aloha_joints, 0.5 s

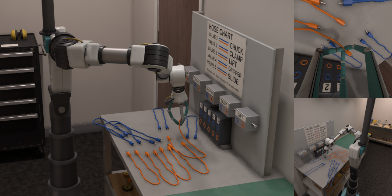R joints 97 38 -123 110 78 -47 -8, 586 -96 69, 16 22 -96, 11 97 23, 3, tips 0 -4 198, 12 5 197, -5 4 198. Torso joints 457. Base. Camera -233 -2191 1025, 28 90 -34, 96 -29 1
[1.693, 0.670, -2.141, 1.913, 1.368, -0.819, -0.136, 0.02, 0.000, -0.004, 0.198, 0.012, 0.005, 0.197, -0.005, 0.004, 0.198, 0.457, 0.000, 0.000, 0.000]

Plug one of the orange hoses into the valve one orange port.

[1.628, 0.531, -2.099, 1.834, 1.193, -0.942, 0.635, 0.00, 0.000, -0.001, 0.197, -0.003, -0.002, 0.191, 0.000, 0.000, 0.196, 0.454, 0.000, 0.000, 0.000]
